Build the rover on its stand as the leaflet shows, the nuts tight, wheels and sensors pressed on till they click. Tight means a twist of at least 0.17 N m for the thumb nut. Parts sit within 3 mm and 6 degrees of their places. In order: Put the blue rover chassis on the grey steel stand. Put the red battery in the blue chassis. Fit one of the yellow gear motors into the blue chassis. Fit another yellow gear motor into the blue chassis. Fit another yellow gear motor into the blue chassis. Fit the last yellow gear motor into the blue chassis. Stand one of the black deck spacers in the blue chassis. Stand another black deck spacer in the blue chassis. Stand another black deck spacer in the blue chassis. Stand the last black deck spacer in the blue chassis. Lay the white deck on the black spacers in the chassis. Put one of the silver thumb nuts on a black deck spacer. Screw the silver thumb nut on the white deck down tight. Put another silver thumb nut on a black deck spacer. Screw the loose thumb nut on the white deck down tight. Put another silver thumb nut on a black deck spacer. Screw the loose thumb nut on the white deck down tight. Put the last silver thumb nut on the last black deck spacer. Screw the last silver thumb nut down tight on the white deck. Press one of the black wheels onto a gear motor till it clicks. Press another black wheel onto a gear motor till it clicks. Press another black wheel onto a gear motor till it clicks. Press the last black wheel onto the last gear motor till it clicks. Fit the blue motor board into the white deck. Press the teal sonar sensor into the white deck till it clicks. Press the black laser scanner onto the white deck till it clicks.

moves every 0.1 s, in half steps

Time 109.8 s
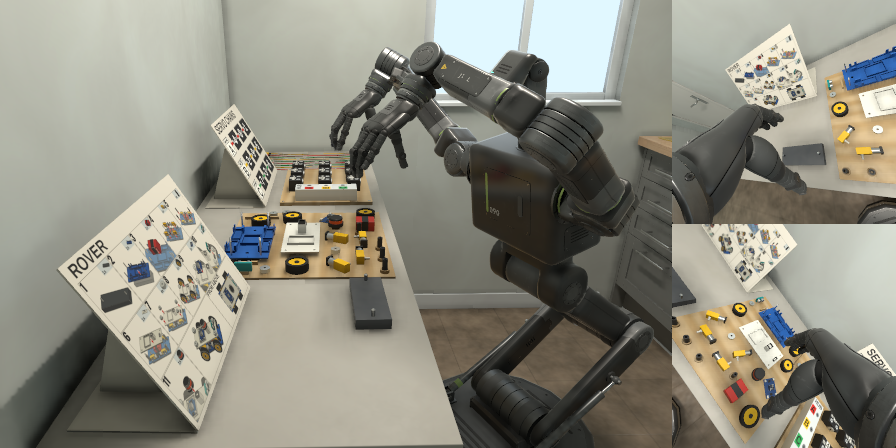C522 R514571576500600500410500457096t515488623i521606624m504606625r487607622l472604602e560547658 L522565498500600500590500543096t515512623i521394624m504394625r487393622l472396602e590538447

R503498498 L504498499
hold
R505498496498502497500
R508500491494502495500 L502498499
R512504486489504489500
R516508478483506485500 L502498499
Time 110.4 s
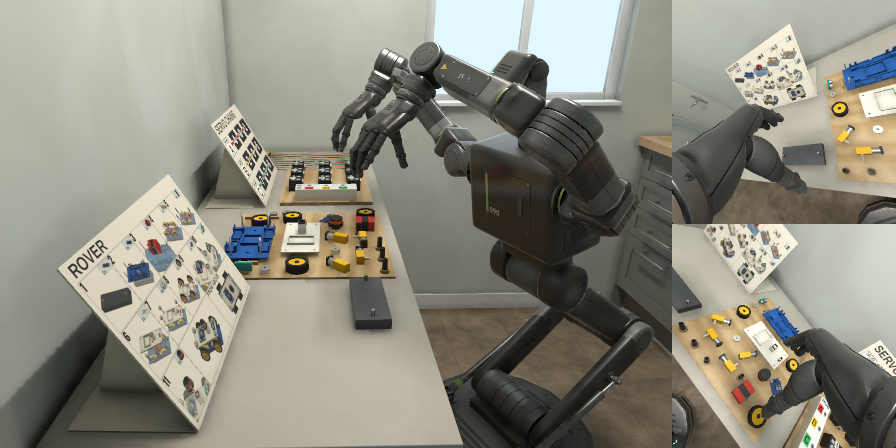C522 R516572574506600494409503459096t515488623i521606624m504606625r487607622l472604602e560547658 L522565498500600500590500543096t515512623i521394624m504394625r487393622l472396602e590538447

R519508473479510479500
R524508466474512472500
R528506464470514468500
R529504460467518460500
R533500454465522454500e494508502
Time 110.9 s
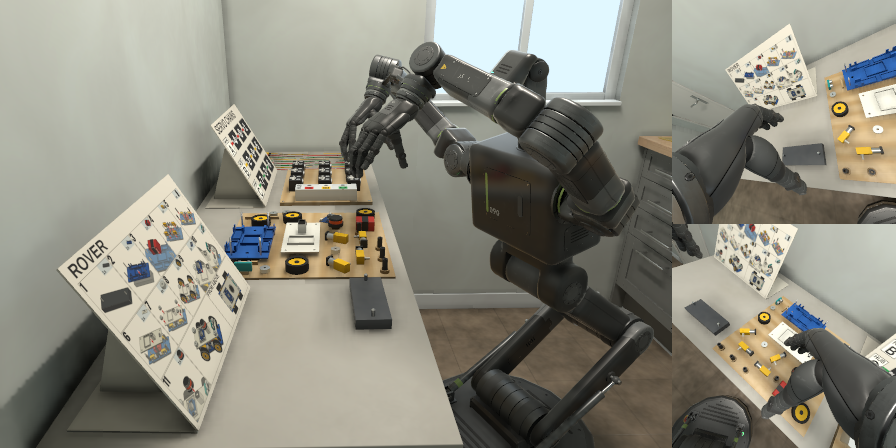C522 R522573564530590468407519468096t515488623i521606624m504606625r487607622l472604602e558549658 L522565498500600500590500543096t515512623i521394624m504394625r487393622l472396602e590538447

R533494452461526447500e494508502
R534488449459528441500e492512503
R532480450458532432500
R528474451457536425500
R519466453459540418500
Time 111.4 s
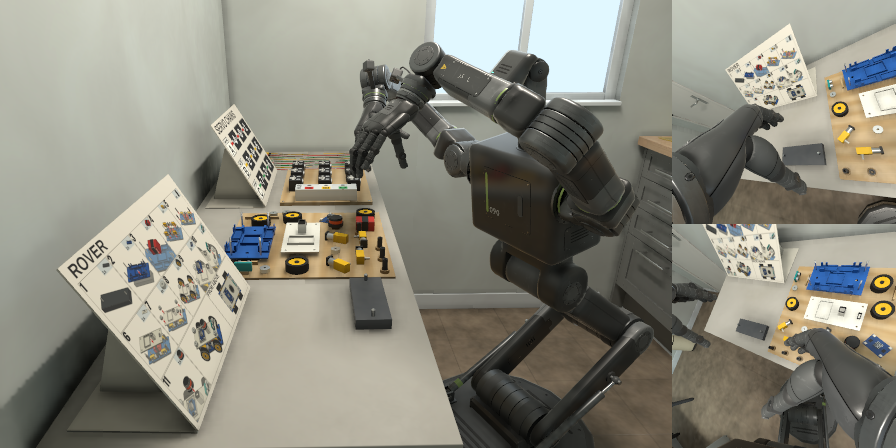C522 R530568550555546430423559478096t515488623i521606624m504606625r487607622l472604602e556552659 L522565498500600500590500543096t515512623i521394624m504394625r487393622l472396602e590538447

R511458456460542409500
R501454459463544400500
R489452466464546391500
R474452472466544384500
R457456480468544376500
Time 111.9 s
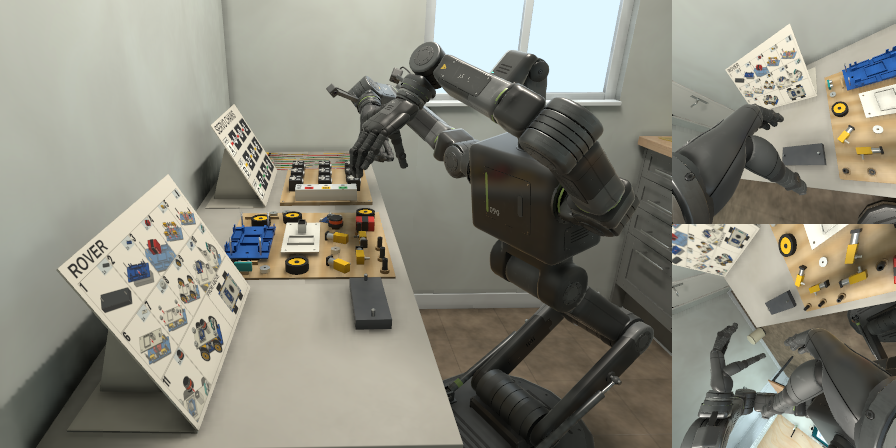C522 R526554540531475408489595471096t515488623i521606624m504606625r487607622l472604602e553556659 L522565498500600500590500543096t515512623i521394624m504394625r487393622l472396602e590538447

R443464488470542369500
R432476494472540362500
R423484499474538358500
R420486498473540360500
R431476493474544381500
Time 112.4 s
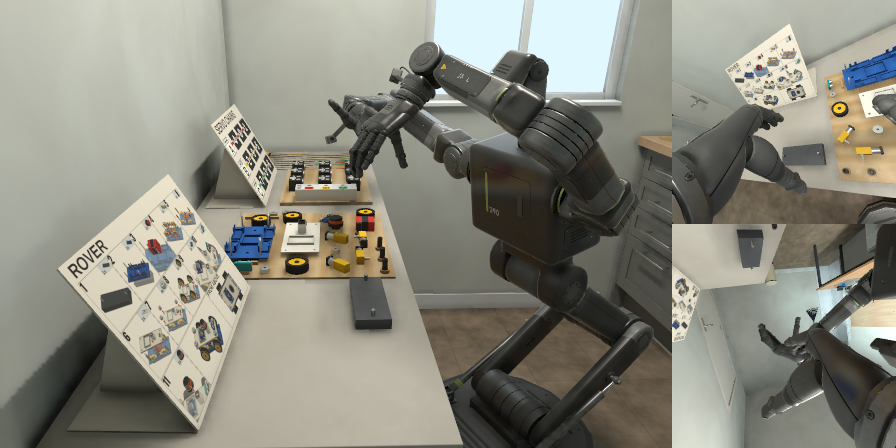C522 R504548540452462420567544440096t515488623i521606624m504606625r487607622l472604602e551560659 L522565498500600500590500543096t515512623i521394624m504394625r487393622l472396602e590538447

R452468487479546407500
R469468486484546427500
R479478489487546434500
R484494495488546436500
R490508503488548436500
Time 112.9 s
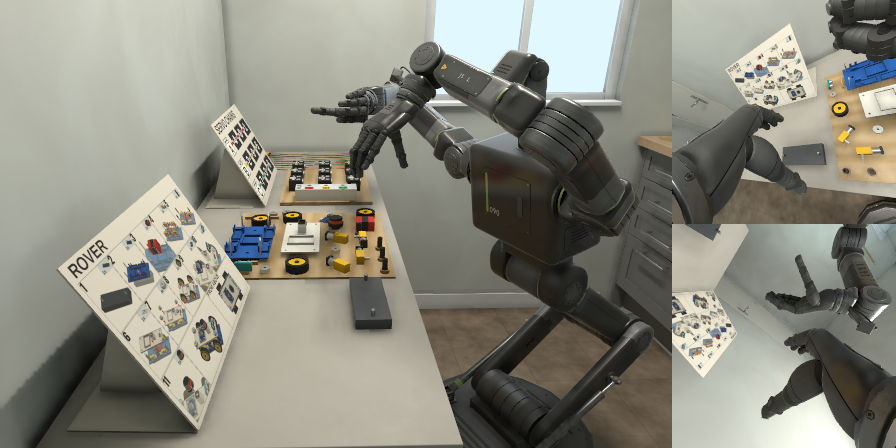C522 R494545539412499452548494413096t515488623i521606624m504606625r487607622l472604602e552551656 L522565498500600500590500543096t515512623i521394624m504394625r487393622l472396602e590538447

R497522510488548436500
R506532518492550438500
R514540527495554441500
R518548539497556444500e518458481
R512552554498558446500e512472486
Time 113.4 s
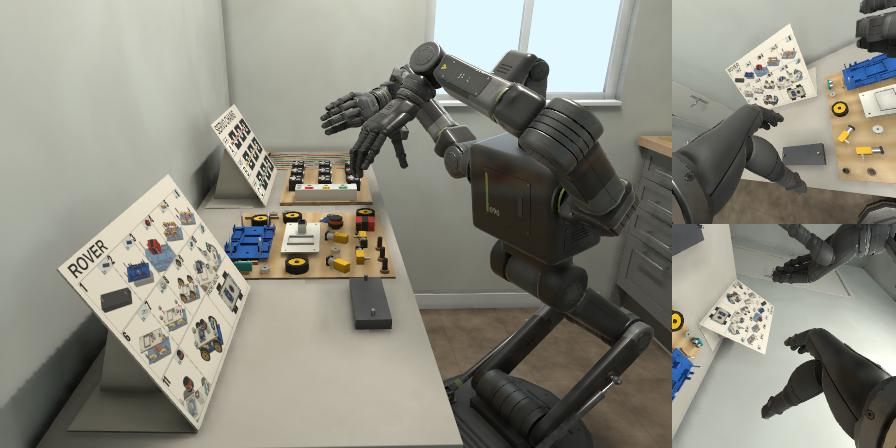C522 R496558548411545492496475403096t515488623i521606624m504606625r487607622l472604602e555541652 L522565498500600500590500543096t515512623i521394624m504394625r487393622l472396602e590538447

R498550570503550448500
R489540574505540451500
R491534570505528451500
R501530560503520452500e516504511
R512526551502514453500e517504512
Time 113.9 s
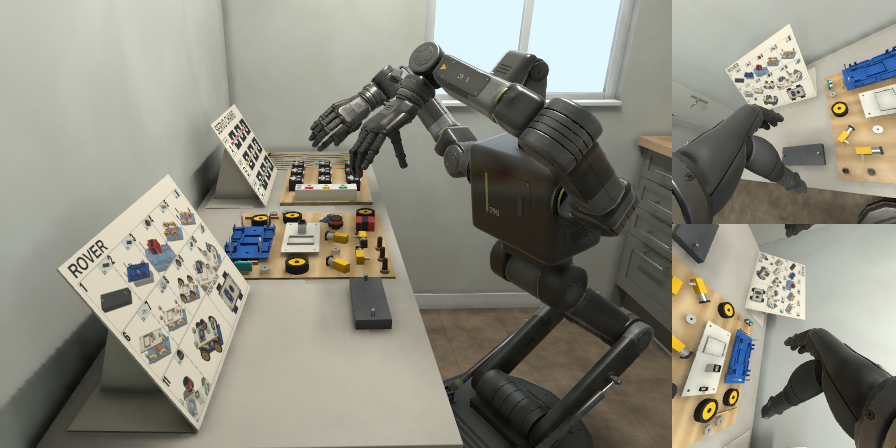C522 R495568564436575515463486408096t515488623i521606624m504606625r487607622l472604602e559541653 L522565498500600500590500543096t515512623i521394624m504394625r487393622l472396602e589538447

R519520544501510456500e514504512
R525516536498506458500e511506511
R529512528495502461500e511506511
R531508524494498462500e510506510
R532502518493496465500e509506508
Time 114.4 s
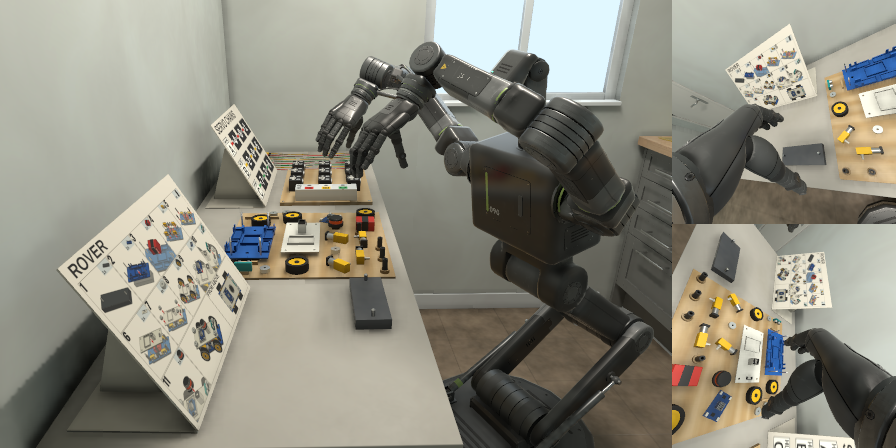C522 R502574573467593515457499410096t515488623i521606624m504606625r487607622l472604602e562542656 L522565498500600500590500543096t515512623i521394624m504394625r487393622l472396602e590538447

R532498516493496468500e508506507
R531494511491494472500e506506505
R529490508490494475500e505506506
R526490505491492479500e504506505
R524490504491494482500e505504504
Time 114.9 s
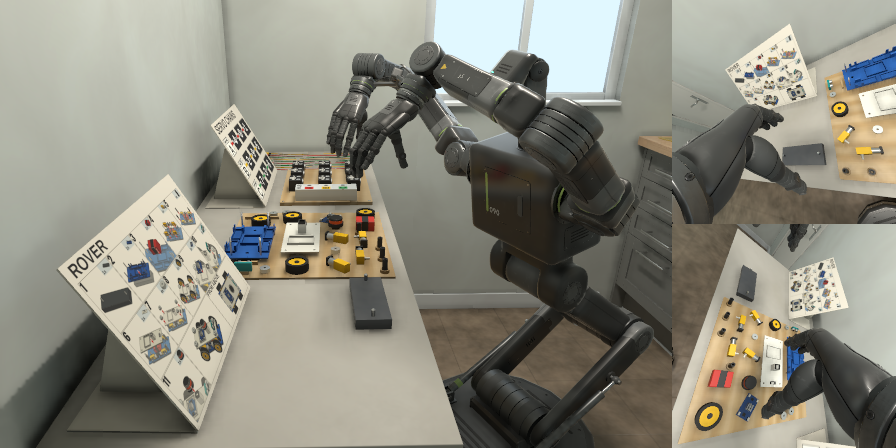C522 R510573576491599505462502407096t515488623i521606624m504606625r487607622l472604602e564544658 L522565498500600500590500543096t515512623i521394624m504394625r487393622l472396602e590538447

R521490501493494485500e504504505
R517488502493494488500e502504503
R516490501495496491500e501504502
R511492501495498494500e502504503
R507494500498498497500
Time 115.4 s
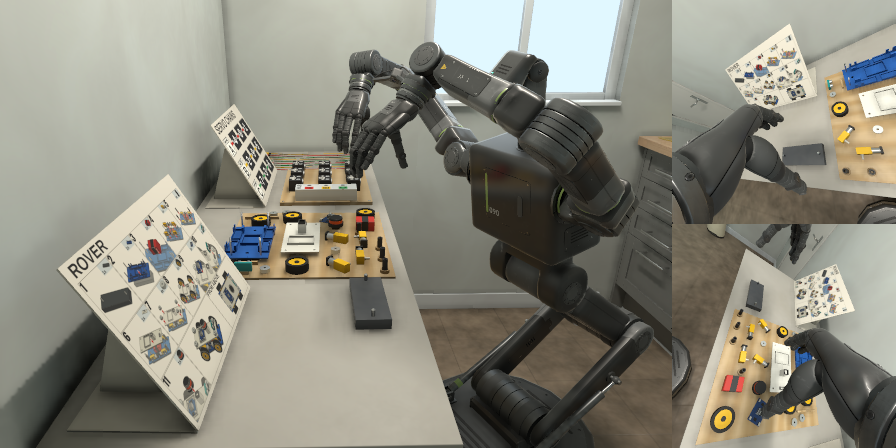C522 R514571576500600500466500406096t515488623i521606624m504606625r487607622l472604602e564545658 L522565498500600500590500543096t515512623i521394624m504394625r487393622l472396602e590538447

hold
hold
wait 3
R504496499
R506496498
hold
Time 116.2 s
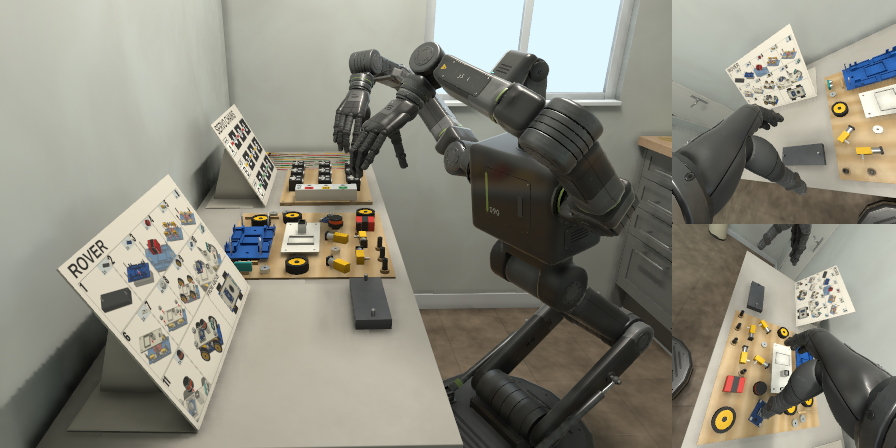C522 R514571576500600500466500406096t515488623i521606624m504606625r487607622l472604602e564545659 L522565498500600500590500543096t515512623i521394624m504394625r487393622l472396602e590538447

hold
hold
B501503495
B505511482
R503496498 B511523464
B516532448
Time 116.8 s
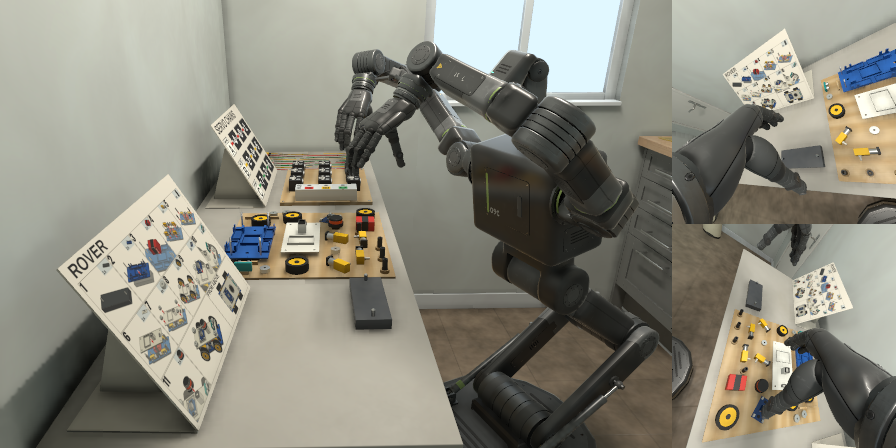C522 R516571578500600499461499408096t515488623i521606624m504606625r487607622l472604602e570544657 L520564500500600499592500539096t515512623i521394624m504394625r487393622l472396602e585538444

B519537440
B518536442
B515531450
B511521465
B505509484
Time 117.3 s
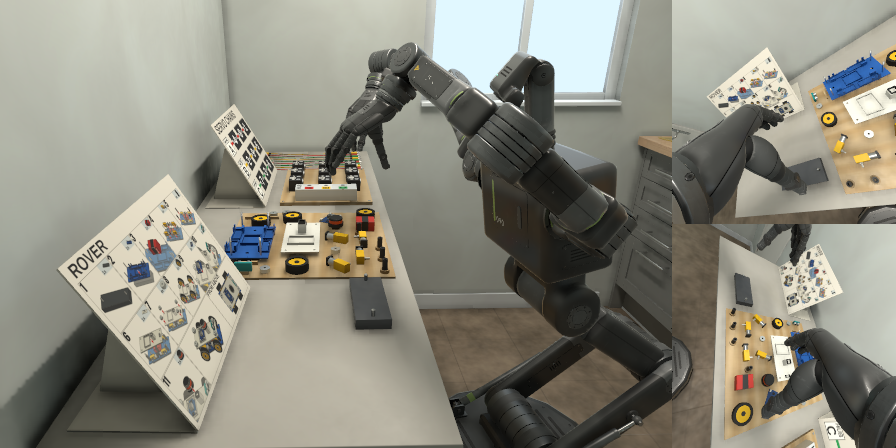C522 R522570578500600500445500417096t515488623i521606624m504606625r487607622l472604602e590545647 L511565501500600500598500521096t515512623i521394624m504394625r487393622l472396602e564538436

hold
hold
hold
hold
hold
